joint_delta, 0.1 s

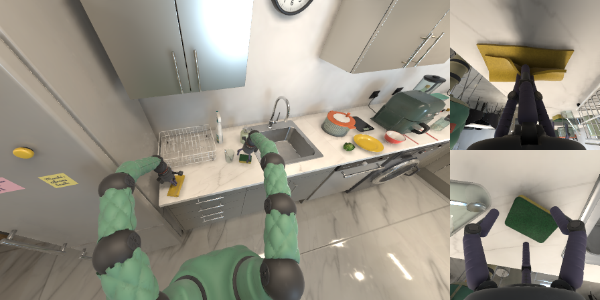R joints 18 70 3 40 -11 55 129, 739 -346 48, 15 13 -98, 60 -80 -2, 92. L joints 8 57 14 63 -12 49 103, 635 185 32, -7 -19 -98, 97 20 -11, 6. Torso joints 375. Camera 55 -20 940, 65 -16 -74, -24 -97 0

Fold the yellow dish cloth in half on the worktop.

L501498502502501495499524
